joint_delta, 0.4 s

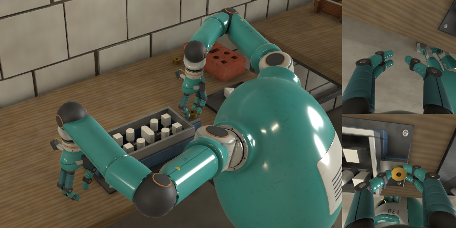R joints 104 64 -61 139 -79 94 25, 318 -126 941, 0 -1 -100, -26 -96 0, 24, tips 0 -23 145, 12 17 147, -12 20 147. L joints 116 121 -80 116 -69 98 -77, 347 459 1031, -1 0 -100, -15 -99 0, 24, tips 0 21 146, 12 -20 146, -12 -20 147. Torso joints 415. Base. Camera -391 1312 2059, 39 -72 -58, -87 -49 2

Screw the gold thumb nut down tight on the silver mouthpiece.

R532513475505509475979485t500507497i500493497m500487495 L502502506499502504499500t500500499i500499499m500499499 T497 B500500500
